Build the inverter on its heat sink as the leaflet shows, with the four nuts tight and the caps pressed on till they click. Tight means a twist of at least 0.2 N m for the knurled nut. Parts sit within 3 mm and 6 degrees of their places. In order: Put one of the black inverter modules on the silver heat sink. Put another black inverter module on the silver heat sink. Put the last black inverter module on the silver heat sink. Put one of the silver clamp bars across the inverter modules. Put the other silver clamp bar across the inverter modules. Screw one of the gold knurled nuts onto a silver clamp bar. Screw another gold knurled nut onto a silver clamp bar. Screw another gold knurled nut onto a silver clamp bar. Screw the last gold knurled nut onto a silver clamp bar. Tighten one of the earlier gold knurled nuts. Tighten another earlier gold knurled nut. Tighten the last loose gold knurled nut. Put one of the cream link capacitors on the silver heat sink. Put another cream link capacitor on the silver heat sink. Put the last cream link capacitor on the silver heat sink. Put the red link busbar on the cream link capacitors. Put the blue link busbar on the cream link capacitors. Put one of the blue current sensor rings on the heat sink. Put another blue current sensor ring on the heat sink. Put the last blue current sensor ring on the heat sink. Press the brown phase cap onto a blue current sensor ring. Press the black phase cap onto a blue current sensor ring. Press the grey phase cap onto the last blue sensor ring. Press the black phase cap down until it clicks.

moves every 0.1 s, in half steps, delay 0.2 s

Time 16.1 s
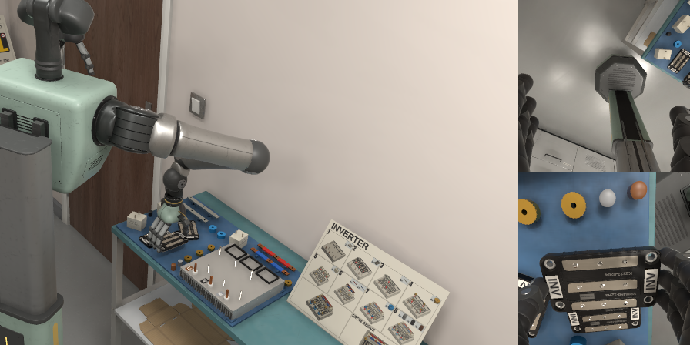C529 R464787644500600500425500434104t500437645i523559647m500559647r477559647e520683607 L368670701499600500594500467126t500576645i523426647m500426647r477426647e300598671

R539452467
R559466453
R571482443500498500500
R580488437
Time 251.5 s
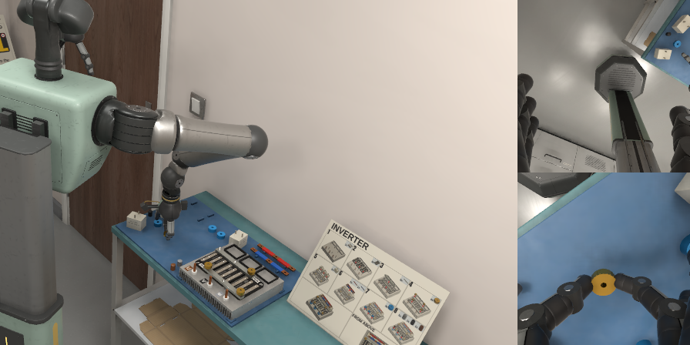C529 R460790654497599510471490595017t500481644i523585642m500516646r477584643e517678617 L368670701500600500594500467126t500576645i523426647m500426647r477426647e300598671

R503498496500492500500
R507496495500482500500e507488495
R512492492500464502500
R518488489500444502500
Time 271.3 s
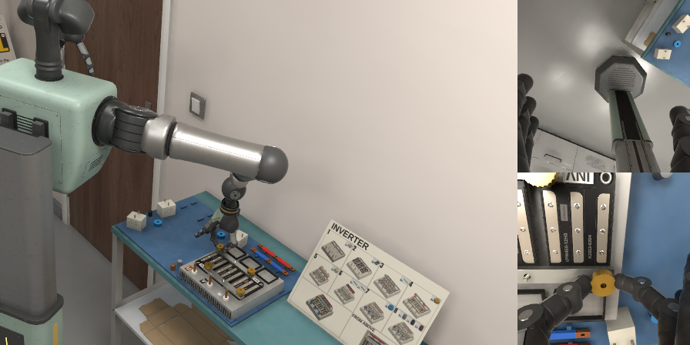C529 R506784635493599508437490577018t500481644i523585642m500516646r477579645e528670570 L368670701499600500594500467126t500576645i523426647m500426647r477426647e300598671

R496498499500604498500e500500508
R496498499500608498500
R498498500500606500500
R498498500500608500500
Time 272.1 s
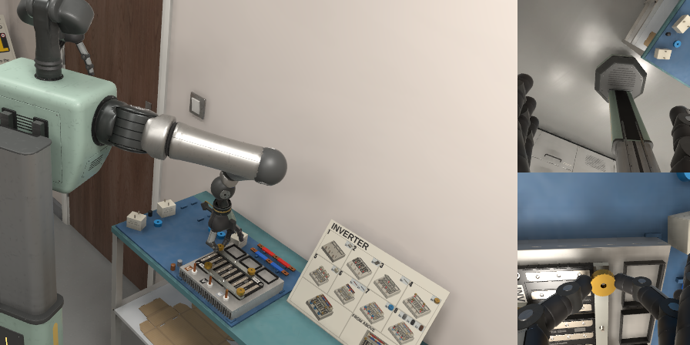C529 R506784635508599507576490565018t500481644i523586642m500516646r477578645e528672573 L368670701499600500594500467126t500576645i523426647m500426647r477426647e300598671

hold
Rt500512496i500502498m500483493
Rt500504499i500501499m500494498
R498498498500492500500t500499500i500501500m500501500
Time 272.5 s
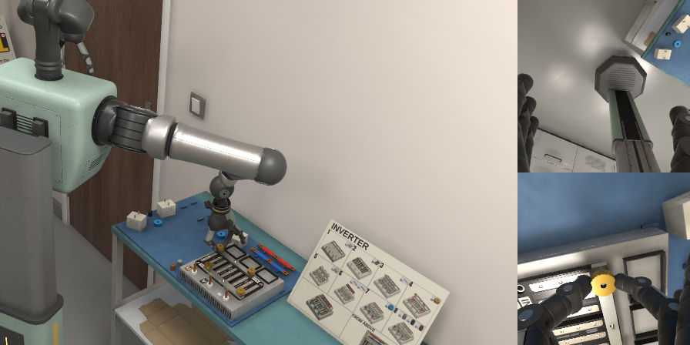C529 R506784635508599506578490561018t500481644i523585642m500516646r477578645e528672574 L368670701499600500594500467126t500576645i523426647m500426647r477426647e300598671

R498498498500454500500
R498498498500414500500
R498498498500398500500t500499500m500501500e500490488
R498498498500394502500t500499500i500502499m500502500r500503499
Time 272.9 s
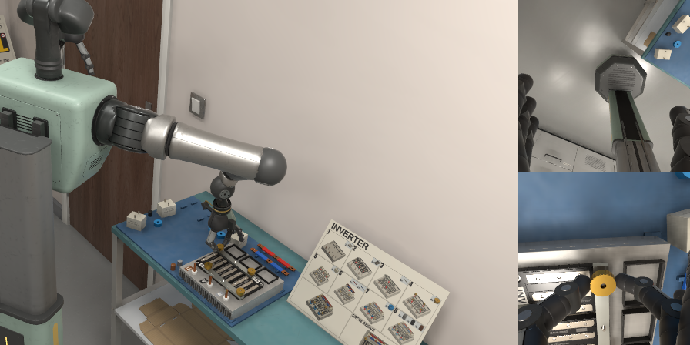C529 R506784635506599509553490584022t500478645i523585642m500518646r477578645e528672572 L368670701499600500594500467126t500576645i523426647m500426647r477426647e300598671

R500498498502394502500
R500498498502392500500i500502499
R500498500500392500500
R498498500500392500500i500505496r500507496e502494519
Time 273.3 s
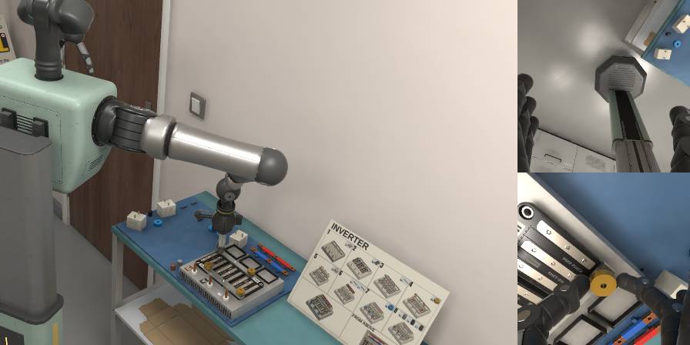C529 R506784635497599510476489597025t500477645i523588641m500520646r477581644e528670569 L368670701499600500594500467126t500576645i523426647m500426647r477426647e300598671

R498500500500392500500i500507495m500501500r500510494
R500498500500396500500
R498498498500394502500r500507496
R498500500500392502500i500505497
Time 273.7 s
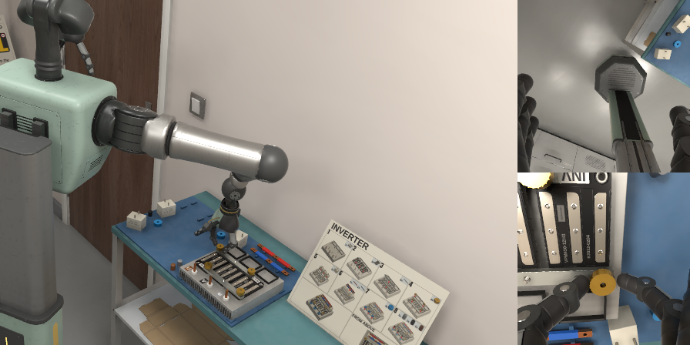C529 R506784635491599505413490549025t500478644i523591639m500521646r477589639e528669572 L368670701499600500594500467126t500576645i523426647m500426647r477426647e300598671

R496500499500394500500i500505496r500503498
R496498499500394500500t500499500r500502498
R498498500500394500500e500496539
R498498502500394500500
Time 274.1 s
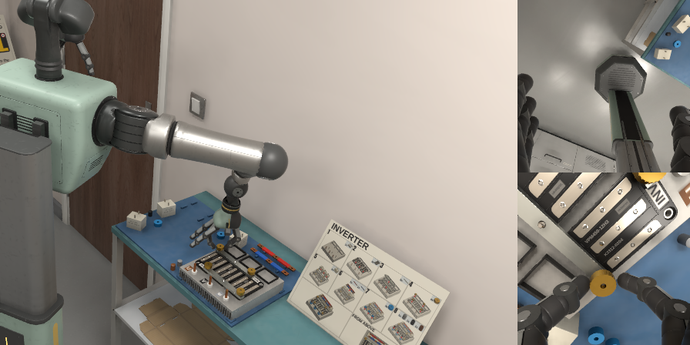C529 R506784635490599497405489471026t500477645i523596635m500521646r477594636e528670578 L368670701499600500594500467126t500576645i523426647m500426647r477426647e300598671

R498496500500394500500
R496498497500394500500i500503498r500503497
R496498497500394500500i500504497m500501500r500505496
R496498499500394500500i500503497r500505496
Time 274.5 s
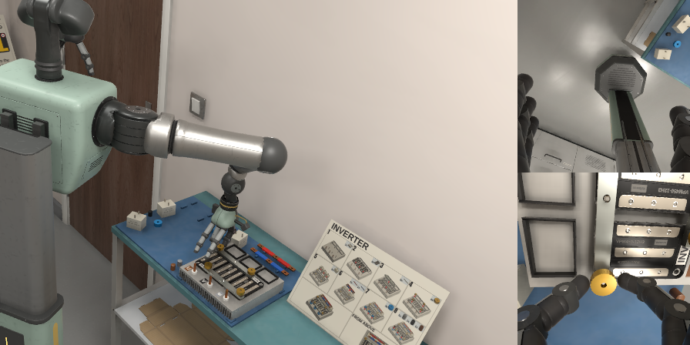C529 R506784635495599490456489411027t500477645i523598633m500521646r477596635e528670585 L368670701499600500594500467126t500576645i523426647m500426647r477426647e300598670

R498498500500394500500i500502498r500504497e498494522
R496498499500392502500i500502498r500503498
R496498499500396502500
R498498498500394500500r500501499
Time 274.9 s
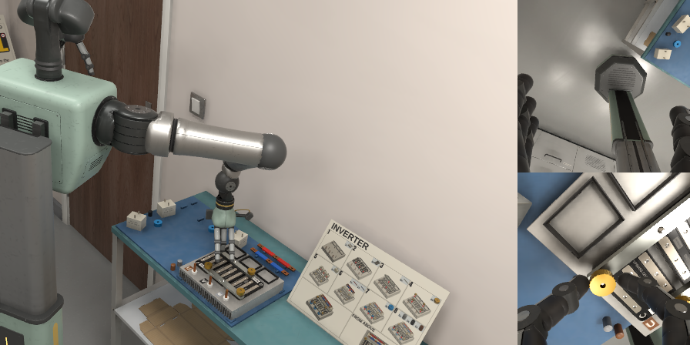C529 R506784635503599490535489407027t500477645i523601630m500522646r477602630e528668588 L368670701499600500594500467126t500576645i523426647m500426647r477426647e300598671

R498498498502396500500i500501499e500492498
R499498496502402500500t500501500m500499500
R498498498500440500500t500504500m500496500
R496498497500480500500
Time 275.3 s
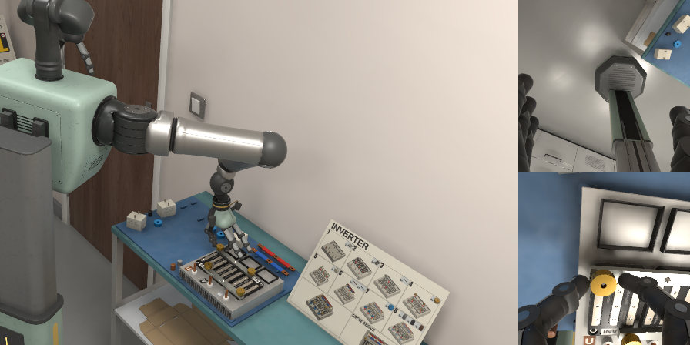C529 R506784635510599496591490459027t500477645i523602629m500522646r477600632e528667587 L368670701499600500594500467126t500576645i523426647m500426647r477426647e300598671

Rt500501500m500496500
Rt500504499i500499501m500493498r500502498
Rt500513495i500495504m500480492r500499500
R498498498500508500500t500522490i500494505m500469483r500497502
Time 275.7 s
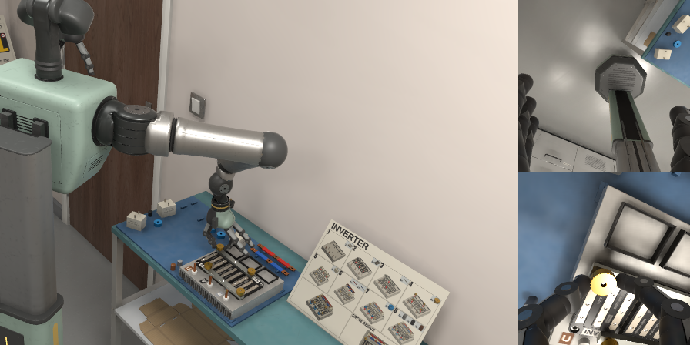C529 R506784635510599497594490468021t500479645i523602629m500518646r477599632e528667586 L368670701499600500594500467126t500576645i523426647m500426647r477426647e300598671

R498498500500546500500i500494505m500471485r500495504
R498498500500586500500i500494505r500496503
R498498500500604498500t500520492i500494505m500473487r500497502
R498496500498608498500i500493505e500500512
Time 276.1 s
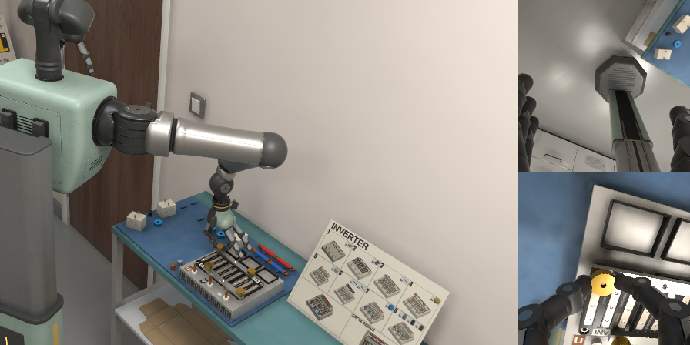C529 R506784635508600494578490438017t500481644i523596635m500516645r477592638e528668587 L368670701499600500594500467126t500576645i523426647m500426647r477426647e300598671

R500498498500606500500t500519493i500493504r500499500
R500498498500606498500i500494504
R498498498498608498500t500517493i500494504m500474487
R498498498500606500500i500494503m500475488
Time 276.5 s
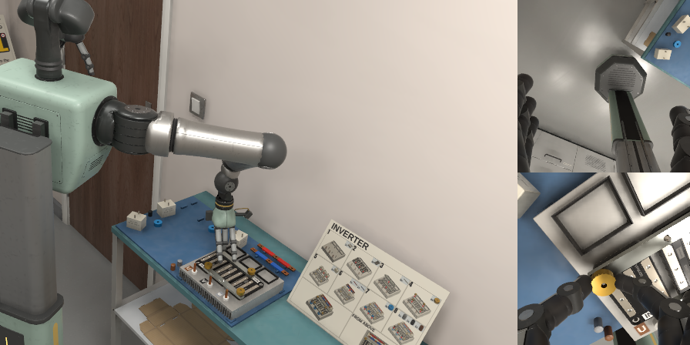C529 R506784635501599490509490401018t500481644i523588640m500517646r477585642e528669587 L368670701499600500594500467126t500576645i523426647m500426647r477426647e300598671

R498498498500604500500t500516494i500497501m500476490
R498498498500606498500t500515494i500499500m500477490e502498482
R498498498500606498500i500497501m500478490
R496498497500608500500i500496502
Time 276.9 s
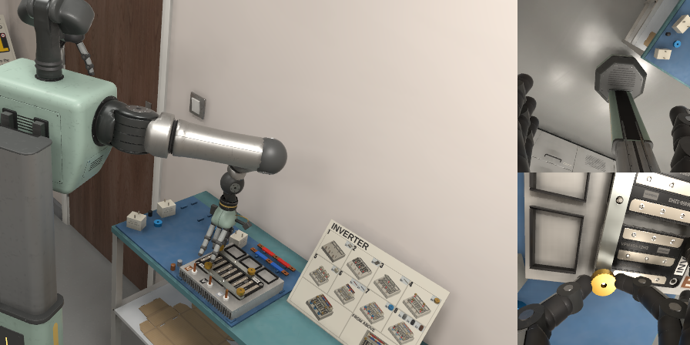C529 R506784635493599492435490425018t500481644i523583643m500517646r477584643e528670583 L368670701499600500594500467126t500576645i523426647m500426647r477426647e300598671

R496498497500606500500t500514495i500496502m500479491
R496498497500606500500i500497501
R496498497500606500500
R496498497500606500500t500514495
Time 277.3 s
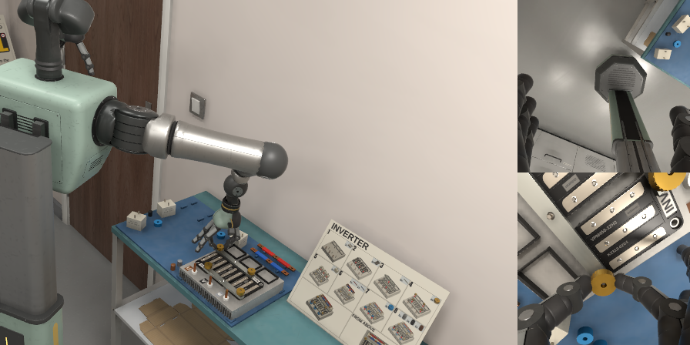C529 R506784635490599500401490497018t500481644i523578645m500517646r477584643e528670576 L368670701499600500594500467126t500576645i523426647m500426647r477426647e300598671

R496498497500606498500e499496484
R496500497500608498500t500513495m500480492
R496500499500608500500
R496500497500604500500
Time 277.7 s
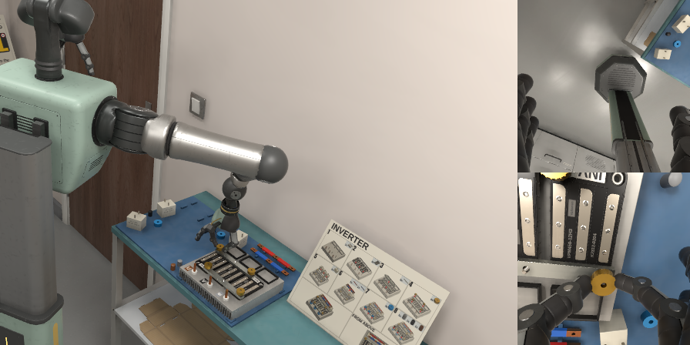C529 R506784635493599507430490570018t500481644i523577645m500517646r477584643e528670571 L368670701499600500594500467126t500576645i523426647m500426647r477426647e300598671

R496500499500606500500
R496500499500608500500
R496498499500608498500m500481492
R496498499500608498500e501506516
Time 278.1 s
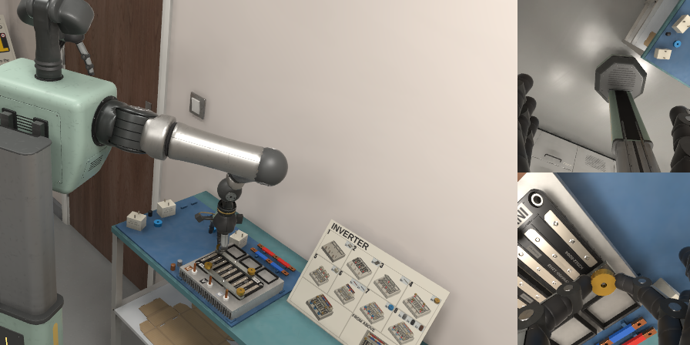C529 R506784635500600510501490599018t500481644i523577645m500517646r477584643e528671570 L368670701499600500594500467126t500576645i523426647m500426647r477426647e300598671

R496498499502606498500
R498498500500598498500
R498500500500560500500
R498498500500520500500
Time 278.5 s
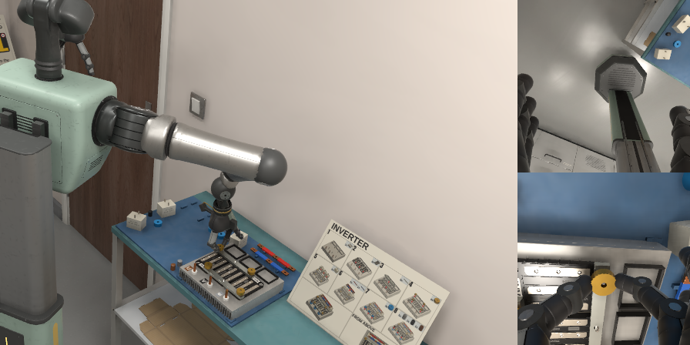C529 R506784635507599507572490568018t500481644i523577645m500517646r477584643e528672573 L368670701499600500594500467126t500576645i523426647m500426647r477426647e300598671

R498498500
hold
Rt500510497m500485495r500504498
Rt500503499m500495498r500501499
R498498500500492500500t500499500m500501500r500499500
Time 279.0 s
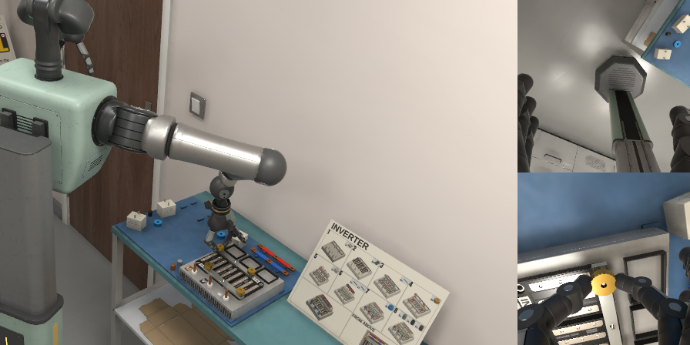C529 R506784635508599506578490562018t500481644i523577645m500517646r477584643e528673574 L368670701499600500594500467126t500576645i523426647m500426647r477426647e300598671

R498498500500454500500r500499501e503488496
R498498500502416500500t500499500
R500498498502398500500m500501500
R501498496500394500500t500499500i500505498m500502500r500502499
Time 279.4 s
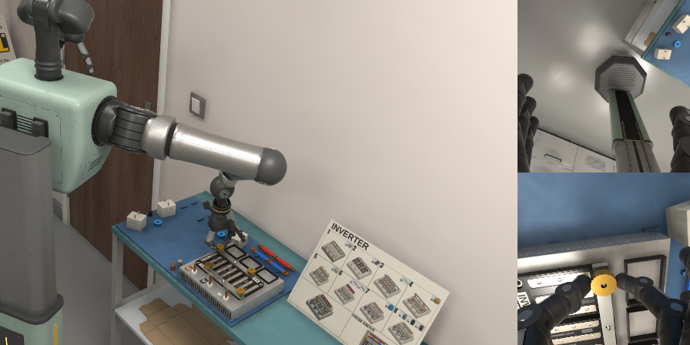C529 R506784636506599508561490579022t500479645i523577645m500519646r477585643e528671572 L368670701499600500594500467126t500576645i523426647m500426647r477426647e300598671

R500498498500392500500r500503498
R500498498500392500500
R498498500500394502500i500501499m500501500
R498498500500394502500i500504498r500505497
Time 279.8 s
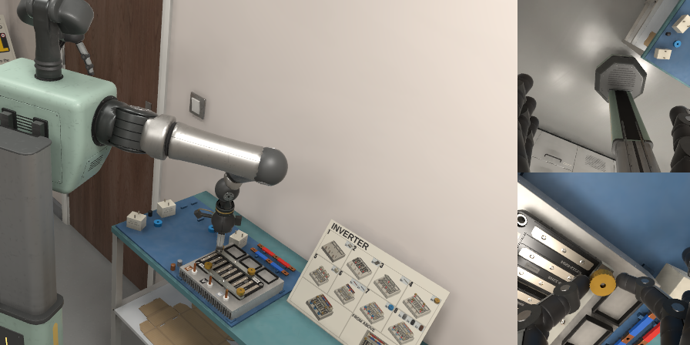C529 R506784635499599510485489598025t500477645i523581643m500520646r477586642e528670569 L368670701499600500594500467126t500576645i523426647m500426647r477426647e300598671

R505498505502392500500e502498521
R512498513504394499500t500501499
R514498519504394499500
R515498526506394499500t500499500
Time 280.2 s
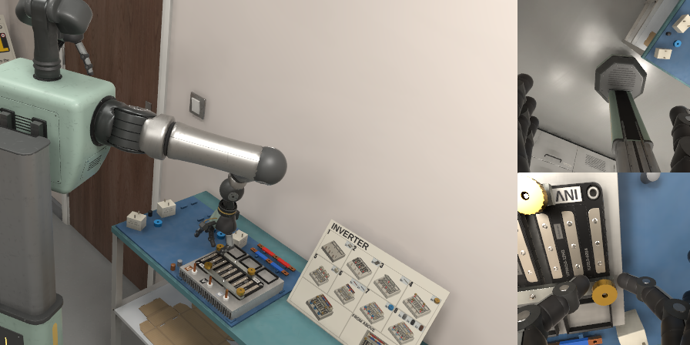C529 R504784632490599504419489558025t500478645i523585642m500521646r477588640e528670572 L367669700500600500594500467126t500576645i523426647m500426647r477426647e300598671

R507500518502390500500i500502498r500502498
R497498504500392500500e501496535
R495496495500394498500i500505497r500504497
R493494494502392498500i500509495m500501500r500509494
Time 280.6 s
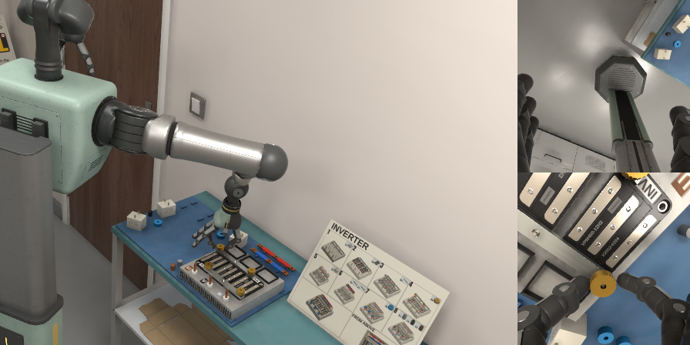C529 R507784636489599497403489481026t500477644i523586641m500521646r477589640e528670579 L369670702499600500594501467126t500576645i523426647m500426647r477426647e300598671

R495496495500394500500i500509495r500508494
R498498498500396500500i500509494r500505496
R500500500500394502500r500507494e498494530
R498500502500394502500t500500501i500503497
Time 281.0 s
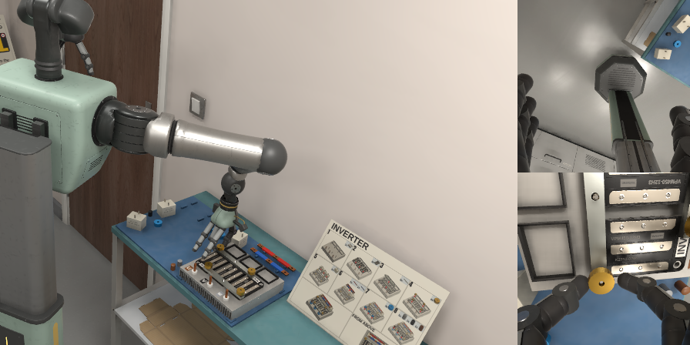C529 R506784635495599491447490416027t500476644i523596635m500522646r477594636e528670584 L368669700500600500594500467126t500576645i523426647m500426647r477426647e300598670

R498498500500394500500i500503497
R496498497500392500500i500504496r500503498
R495496497500392500500i500504496
R496498497500396500500r500501499e500490508
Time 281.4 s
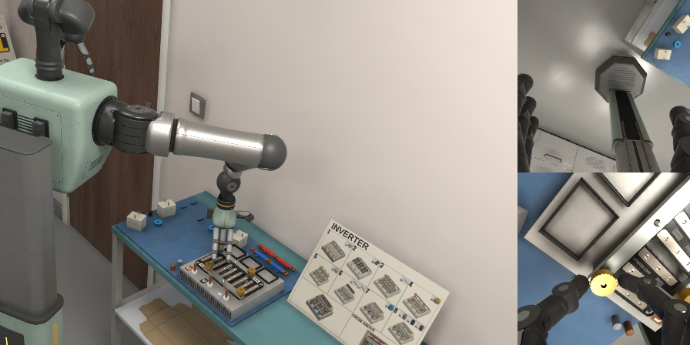C529 R507784635502599490525489404028t500476645i523597634m500522646r477600631e528669588 L368670701499600500594500467126t500576645i523426647m500426647r477426647e300598671

R498498498500396500500r500501499
R498498500502402500500t500503499i500505495m500499500
R498500498500440500500t500505499m500496500
R498498498500480500500
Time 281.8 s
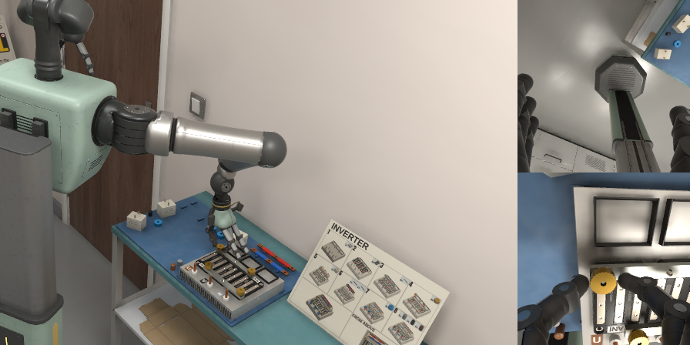C529 R506784635509599495587489451028t500476645i523597634m500522646r477602630e528667587 L368670701499600500594500467126t500576645i523426647m500426647r477426647e300598671

Rt500502499m500497499
Rt500510497i500503497m500486495r500497503
Rt500518493i500499500m500474488r500494505
R498498498500508500500t500522490i500497503m500469484
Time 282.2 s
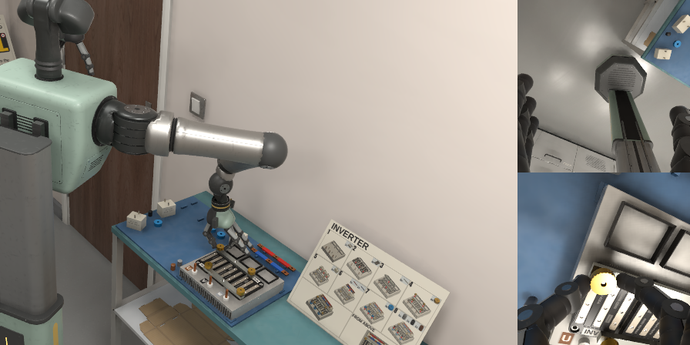C529 R506784635510599497594489468022t500479645i523598633m500519646r477602629e528667586 L368670701499600500594500467126t500576645i523426647m500426647r477426647e300598671

R498498500500546500500t500520491i500496503m500471485r500494505
R498498500500584500500i500497502m500472486r500494505
R498498500500604498500t500519492i500496502m500473487r500493505e499502514
R498498498500604498500t500518493i500495503m500474488
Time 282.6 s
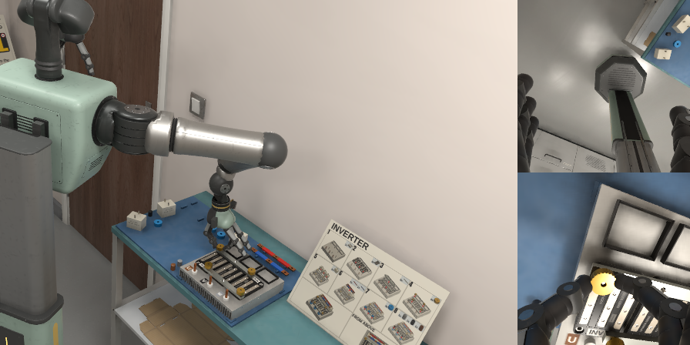C529 R506784635508599494583490446018t500481644i523593637m500517646r477596635e528668587 L368670701499600500594500467126t500576645i523426647m500426647r477426647e300598671

R498498498500606498500i500494504m500475488
R498498498500608500500t500517493i500493504m500476489r500495503
R498498498500606500500i500495503r500495503
R499498496498606500500t500517494r500495503e500504490
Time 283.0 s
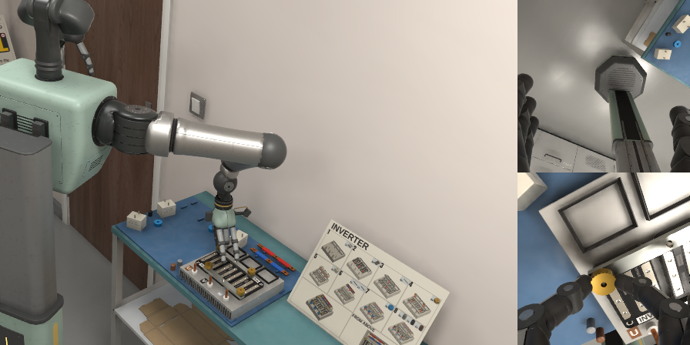C529 R506784635502599490519490402018t500481644i523587641m500517646r477589639e528669587 L368670701499600500594500467126t500576645i523426647m500426647r477426647e300598671

R499498496498606500500i500498501m500477490r500496502
R499498496500608498500
R497498495500606498500t500516493m500478490r500497501
R497498495500606500500t500516494i500499500m500479491r500497501e502496482
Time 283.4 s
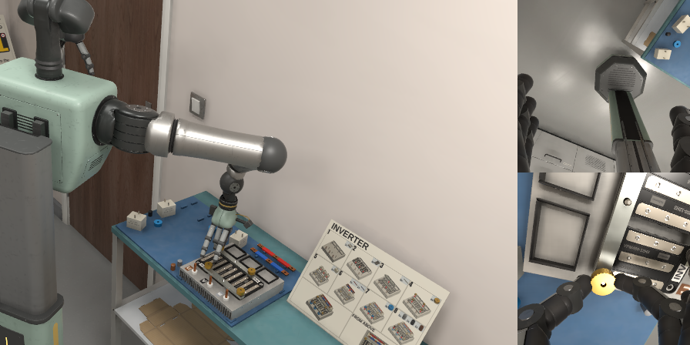C529 R506784636494599491442489419018t500481644i523582643m500517646r477583643e528670582 L368670701499600500594500467126t500576645i523426647m500426647r477426647e300598671

R497498495500606500500t500515494i500499500m500480491r500497501
R497498495500606500500i500498501m500480492r500496501
R495500495500604500500i500497501
R495498495500608500500m500481492
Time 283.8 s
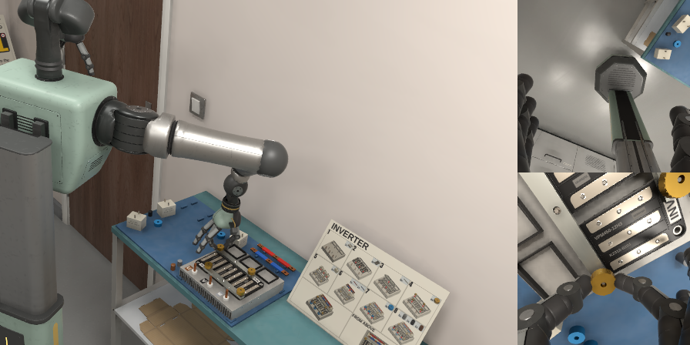C529 R507784636490599499401490486018t500481644i523581644m500517646r477580644e528670576 L368670701499600500594500467126t500576645i523426647m500426647r477426647e300598671

R495498497500608500500t500514495
R492500490498606500500
R489500485498608500500m500484494
R481498482500606502500t500512496m500488495
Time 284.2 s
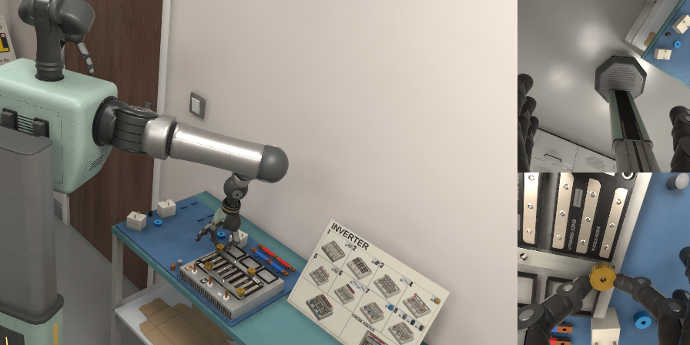C529 R508784637493599507422490562015t500481645i523578645m500514645r477577645e528670571 L369670701499600500594501467126t500576645i523426647m500426647r477426647e300598670

R475498481499606504500t500508498m500495499e500498498
R474498487499608504500t500504499m500498500
R473498494500604502500t500502499i500501500m500499500r500502500
R476500499500604502500t500501500i500504498m500499500r500505498
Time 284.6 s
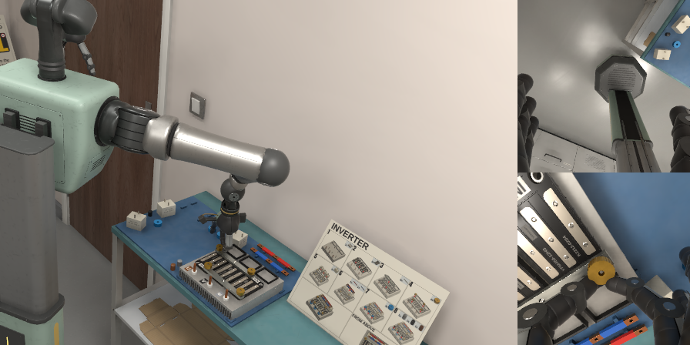C529 R509784636500599511493489599007t500485644i523578645m500510644r477577645e528670569 L369669701499600500594501467126t500576645i523426647m500426647r477426647e299598670

R479500504502604502500t500501500i500508496m500499500r500508497
R480500508502598500500i500510495m500499500r500510495
R483498511502560500500t500501500i500510494m500499500r500510494
R487498512502520500500t500501500i500509494m500499500r500509494
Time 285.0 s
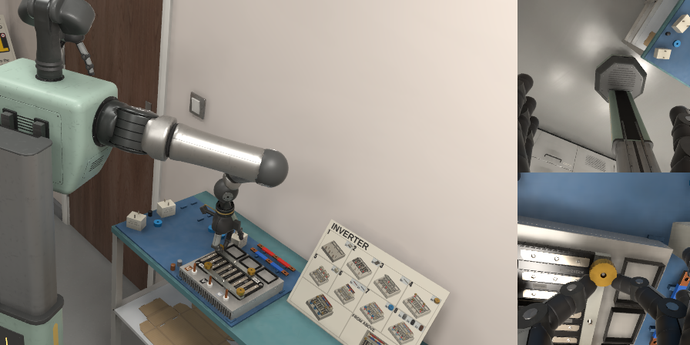C529 R508784633507599507566490574013t500484644i523583643m500515646r477584642e528672572 L368670701499600500594501467126t500576645i523426647m500426647r477426647e299598671

Ri500508495r500508495
Rt500501499i500507496m500498499r500506496
R494498509t500501499i500503498m500498499
Rt500501500i500497502m500499500r500497502
